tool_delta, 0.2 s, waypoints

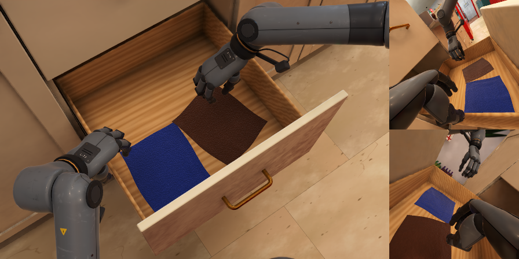R 61 881 488, -1 100 0, -91 -1 -42, 19, tips 17 29 124, 25 64 125, 6 64 124, -14 65 121. L -164 833 296, 6 99 13, -46 14 -88, 43, tips 17 -17 124, 26 -77 125, 6 -77 125, -15 -77 121. Camera 1464, 0 91 41, 100 -1 0

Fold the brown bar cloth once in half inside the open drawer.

R500500512500500500499t500500500i500500500r500500500 L500502512500500500501t500500500i500500500m500500500r500500500
